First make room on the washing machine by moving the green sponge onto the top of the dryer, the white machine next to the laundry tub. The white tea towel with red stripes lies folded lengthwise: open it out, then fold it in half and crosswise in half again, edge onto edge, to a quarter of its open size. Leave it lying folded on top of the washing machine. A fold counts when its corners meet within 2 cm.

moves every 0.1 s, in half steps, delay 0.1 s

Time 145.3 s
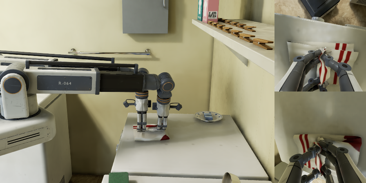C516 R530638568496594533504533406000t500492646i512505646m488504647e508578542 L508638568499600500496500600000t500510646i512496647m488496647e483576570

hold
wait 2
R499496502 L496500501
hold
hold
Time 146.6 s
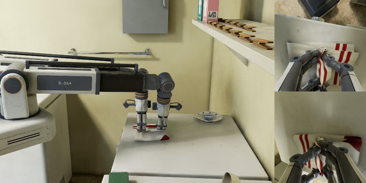C516 R530638568496594533504533406000t500492646i512505646m488504647e508578542 L508639567499600500496500600008t500514645i512489647m488488646e483577570

Lt500502500m500497500
hold
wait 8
L498486500t500502500i500498500m500498500
L498474500
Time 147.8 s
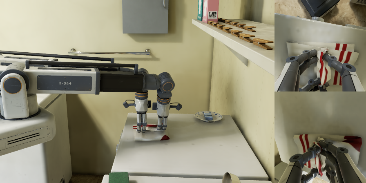C516 R530638568496594533504533406000t500492646i512505646m488504647e508578542 L508639567499600500496500600016t500517646i512484646m488484646e483577570

L499462502500498500500
L498456507500494500500t500497500i500503500m500503500
L496464516500478500500t500496499i500503499m500503499
L492478525500462500500t500497500i500503500m500503500
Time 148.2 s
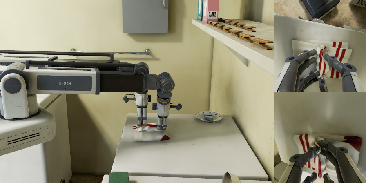C516 R530638568496594533504533406000t500492646i512505646m488504647e508578542 L508631569499600500489500599015t500517645i512484646m488484646e483570571

L490488534500450500500t500498499
L489494540500444500500t500495498i500503499m500503499
L488496540502440500500t500499500i500501500m500501500
L488498540502440500500t500497499i500502499m500502499
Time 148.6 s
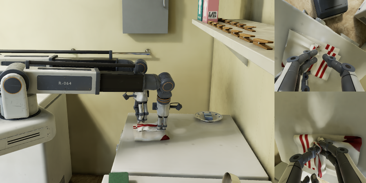C516 R530638568496594533504533406000t500492646i512505646m488504647e508578542 L506630577499600500452500588009t500513644i512486646m488486646e481569577

L488498536500440500500t500503502i500498501m500498501
L491498531500440500500t500499500i500501500m500501500
L492500525500440500500t500502501i500500501m500500501
L494502516500440500500
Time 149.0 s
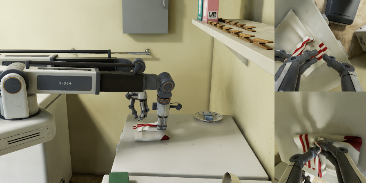C516 R530638568496594533504533406000t500492646i512505646m488504647e508578542 L505630583500600500423500563011t500514645i512486646m488486646e479569582

L494504510500438500500
L496504509502438501500
L494504510502440501500
L494504510500440500500
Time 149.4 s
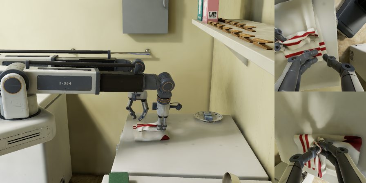C516 R530638568496594533504533406000t500492646i512505646m488504647e508578542 L504631585499600500403499524011t500515645i512486647m488486647e479570584

L494504510500440500500
L496502509500442500500
R498498500 L496502509502452500500
L496502507502464500500
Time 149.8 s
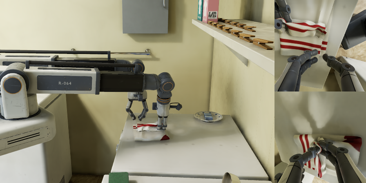C516 R530638568496594533504533406000t500492646i512505646m488504647e508578542 L503632587499600500402499482011t500515645i512486647m488486647e479571586

L497500503500480500500
hold
hold
L497500497501494498500t500502500i500498500m500498500
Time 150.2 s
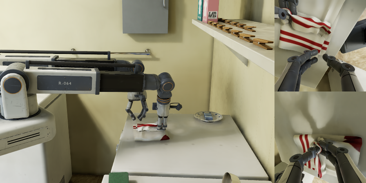C516 R530638568496594533504533406000t500492646i512505646m488504647e508578543 L503633588499600500405499469011t500515645i512486647m488486647e478572587

L497504495503486495500
L496508493502482493500
L496510493502480493500
L498510492502478493500
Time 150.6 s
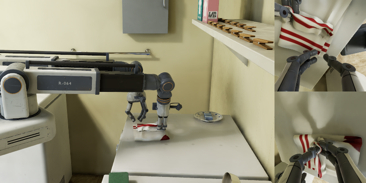C516 R530638568496594533504533406000t500492646i512505646m488504647e508578543 L503635586503600502409503458015t500517645i512484647m488484647e476573585

L499510494503480495500
L497514497501486496500
L497518497
L498516499
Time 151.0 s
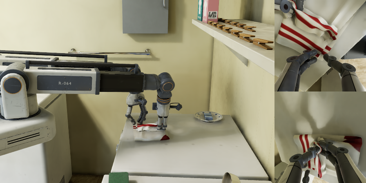C516 R530638568496594533504533406000t500492646i512505646m488504647e508578543 L503638586505600503414506449015t500517645i512484647m488484647e475575583

L498514500
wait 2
L498500500
hold
Lt500497501i500505500m500504500
L496500499t500496501m500505500
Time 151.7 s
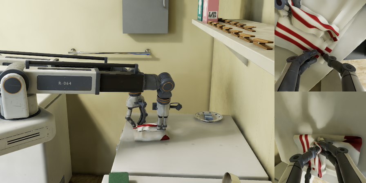C516 R530638568496594533504533406000t500492646i512505646m488504647e508578543 L503640585506600503414506449014t500516645i512484647m488484647e474578583

L495500497i500506500m500505500
L493500498t500495500i500506500m500505500
L493500498t500495500i500506500m500505500
L493500498t500495500i500506500m500505500
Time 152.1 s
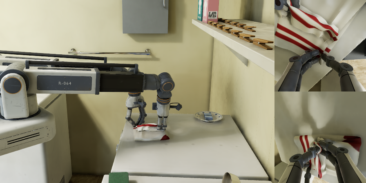C516 R530638568496594533504533406000t500492646i512505646m488504647e508578543 L502640585506600503414506449003t500511645i512490647m488490647e473578583

R498496500 L493500498t500495500i500507499m500505500
Lt500495500i500507499m500505500
Lt500494500i500507499m500506500
Lt500496499i500503499m500504499
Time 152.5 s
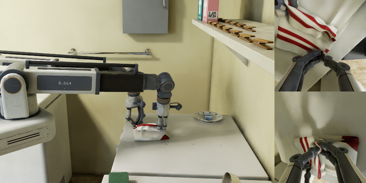C516 R530638568496594533504533406000t500492646i512505646m488504647e508578543 L502640585506600503414507449000t500507646i512494647m488494647e473578583

Lt500494498i500506498m500505498
Lt500490495i500509496m500508496
hold
hold
Lt500493497
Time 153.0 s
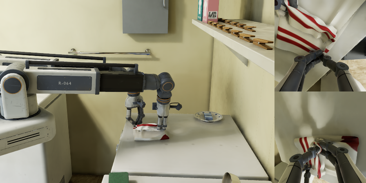C516 R530638568496594533504533406000t500492646i512505646m488504647e508578543 L502640585506600503414507449000t500503645i512499646m488495647e473578583

L498500499
hold
L498498499
L498494500
L498492500
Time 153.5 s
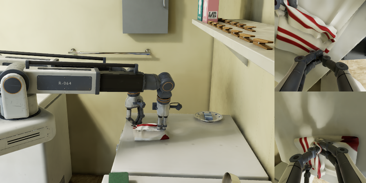C516 R530638568496594533504533406000t500492646i512505646m488504647e508578543 L502640585506600503414506449000t500503645i512499646m488498646e473578583

L498490500
L498490499t500496498i500503498m500503499
Lt500503499i500497499m500496500
Lt500510500i500489500m500490500
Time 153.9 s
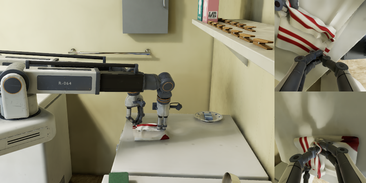C516 R530638568496594533504533406000t500492646i512505646m488504647e508578543 L502639585506600503414506449000t500503645i512499646m488498646e473577583

Lt500512501i500487501m500488501
Li500489501m500489501
hold
hold
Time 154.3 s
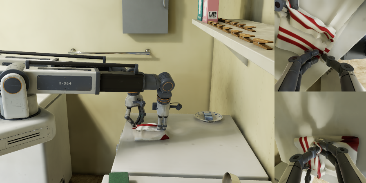C516 R530638568496594533504533406000t500492646i512505646m488504647e508578543 L502639585506600503414506449009t500514646i512487647m488487646e473577582

Lt500501500i500499500
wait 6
L498486500
L498476500500502500500
L498466500500508502500
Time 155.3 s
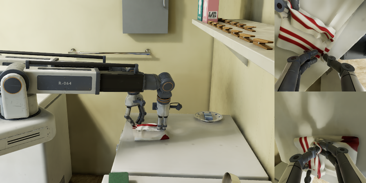C516 R530638568496594533504533406000t500492646i512505646m488504647e508578543 L502638585506600503414506450012t500515646i512486647m488485646e473576582

L500466498500520502500t500504500i500496500m500497500
L503472497500536502500
L503480495499550504500m500497500
L503486495499558504500
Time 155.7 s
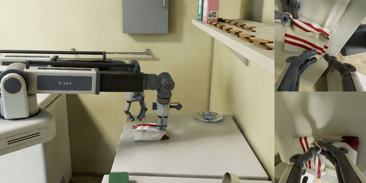C516 R530638568496594533504533406000t500492646i512505646m488504647e508578543 L502632584504600503406505467018t500518646i512483647m488483646e474571582

L503486495499560504500
L503486495499560504500
L503486495499560504500
L504490493499560504500
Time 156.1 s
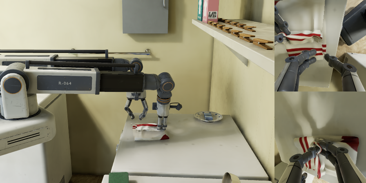C516 R530638568496594533504533406000t500492646i512505646m488504647e508578543 L503630583501600501400501509020t500519646i512482647m488482646e476569583

L504492491499560504500
L501494489499560502500
L501496487500560500500
L500496485500558498500
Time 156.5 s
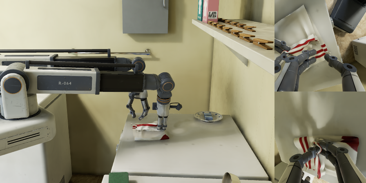C516 R530638568496594533504533406000t500492646i512505646m488504647e508578543 L504629581499600500417499555020t500519646i512482647m488482646e479568581

L500498485500558498500
L500498485500560500500
L502498485500558500500
L501496487498548500500
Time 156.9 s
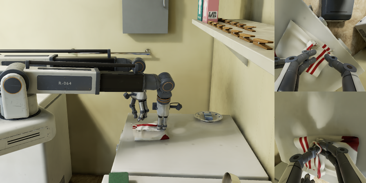C516 R530638568496594533504533406000t500492646i512505646m488504647e508578543 L505629578499600501443499582020t500519646i512482647m488482646e480568579

L500496492498536500500
L499498496500518500500
hold
hold
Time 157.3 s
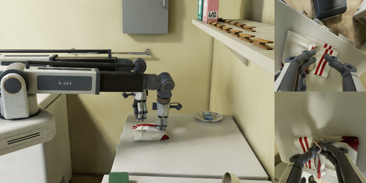C516 R530638568496594533504533406000t500492646i512505646m488504647e508578543 L505629576499600500462499592020t500519646i512482647m488482646e480568577

L498496500500500500500
L496496501500498500500t500499500
L495498505500480498500t500496498i500503499m500502499
L494500510500458498500t500498500i500502500m500502500
L493500512500442498500t500497499
L491500513500436498500t500495498i500504499m500504499
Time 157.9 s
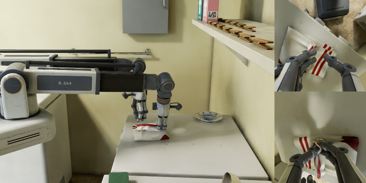C516 R530638568496594533504533406000t500492646i512505646m488504647e508578543 L505629578500600500444500583016t500517645i512484646m488483646e479568579

L491502513499432496500t500501500i500501500m500501500
L491502515499432496500t500502501i500499500
L491502515501432498500i500498501m500499501
L491500515501430498500
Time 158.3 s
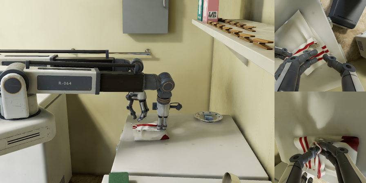C516 R530638568496594533504533406000t500492646i512505646m488504647e508578543 L504630580502600500415502552013t500516645i512485646m488485646e477569580

L491500515500430498500
L491500515499432496500
L491502513499432496500
L491502513500432498500
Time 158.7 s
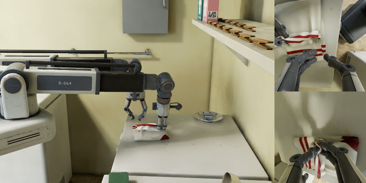C516 R530638568496594533504533406000t500492646i512505646m488504647e508578543 L502631583504600501400504505016t500517646i512484647m488484647e475570582

L491504515500436498500
L493506512501442498500
L494516508501464498500
L495526503500486500500
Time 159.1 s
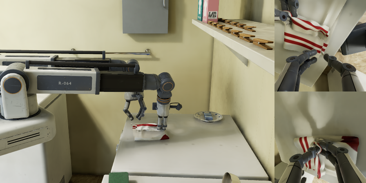C516 R530638568496594533504533406000t500492646i512505646m488504647e508578543 L501632586505600503410506456016t500517646i512484647m488484647e472572584

L497526505
L500520508
L501512510500500498500
L501508512
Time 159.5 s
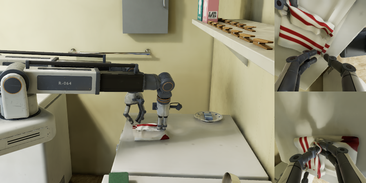C516 R530638568496594533504533406000t500492646i512505646m488504647e508578543 L501637587504600503411505454016t500517646i512484647m488484647e473575585

L501506512
L503506512
L500506508
L499504504
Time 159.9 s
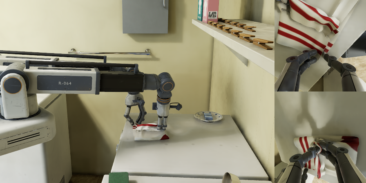C516 R530638568496594533504533406000t500492646i512505646m488504647e508578543 L502640590505600503411506454016t500517646i512484647m488484647e473577587

L499502502
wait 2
Lt500498499i500502499m500502499
L500498502t500495499i500504499m500504499
L503498503t500493497i500506498m500505498
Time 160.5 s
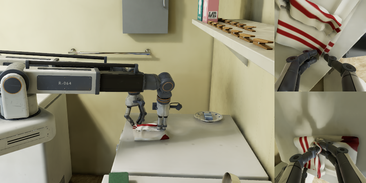C516 R530638568496594533504533406000t500492646i512505646m488504647e508578543 L502640590505600503411506454016t500517645i512484647m488485647e473578587

Lt500495498
Lt500496499m500504499
Lm500502500
Li500501500
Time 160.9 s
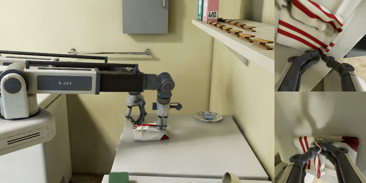C516 R530638568496594533504533406000t500492646i512505646m488504647e508578543 L502641591505600503411506454004t500510643i512489645m488490645e474578588

Lt500498500i500502500m500501500
Lm500502500
Li500502500
Li500501500m500501500
L498488500t500501501i500500501
L498478500t500502501i500499501m500499501
L500466498500502500500
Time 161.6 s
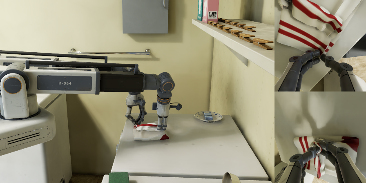C516 R530638568496594533504533406000t500492646i512505646m488504647e508578543 L502639591505600503411506454001t500509644i512491646m488492645e474576588

L499460496500508502500t500502501m500499501
L500464492500524502500t500503501i500497501m500497501
L502472485499542502500t500506501i500494501m500494501
L503482481499556504500t500508501i500492501m500492501
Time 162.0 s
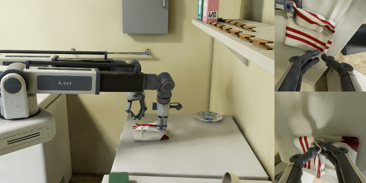C516 R530638568496594533504533406000t500492646i512505646m488504647e508578543 L503633590504600502407505465005t500512645i512490646m488490646e475572587

L503484479499562504500m500493500
L503484479499564504500i500496500
L503486479499564504500
L505488478499564504500
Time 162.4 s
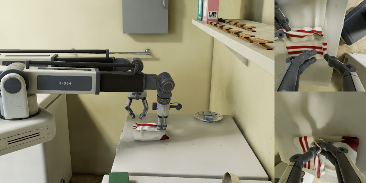C516 R530638568496594533504533406000t500492646i512505646m488504647e508578543 L504630585501600501400501509019t500519646i512483647m488482647e477569585

L503490479499564504500
L503494481499566502500
L503496481500566500500
L502498483500564498500
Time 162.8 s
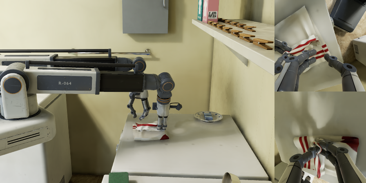C516 R530638568496594533504533406000t500492646i512505646m488504647e508578543 L505629580499600500419499558020t500519646i512482647m488482647e480568580

L502498483500564498500
L502498483498566500500
L502498483500564500500
L502496485500552500500
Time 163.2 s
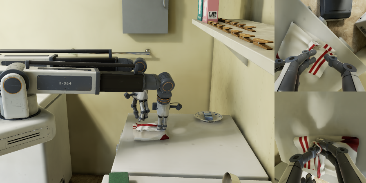C516 R530638568496594533504533406000t500492646i512505646m488504647e508578543 L506629577499600500454499589020t500519646i512482647m488482647e481568577

L501496489500538500500
L499496496500520500500
hold
hold
